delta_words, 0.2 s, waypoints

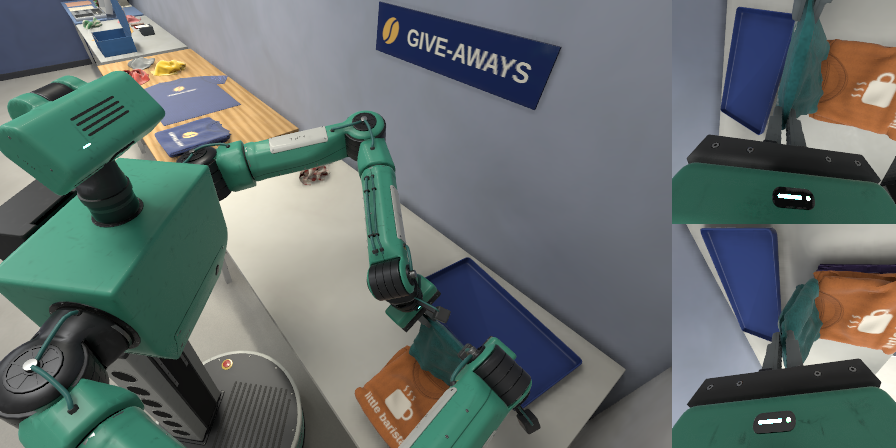R 288 699 316, 22 85 48, -69 48 -54, 7. L 211 700 420, 52 85 10, -69 48 -54, 8. Base. Camera 950, 0 69 73, 100 0 0

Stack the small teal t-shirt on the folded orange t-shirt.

R left 16 down 8 near 15 tipaway 1 tipright 1 close 3 L left 17 down 8 near 15 tipaway 1 tipright 1 close 2 B500500500
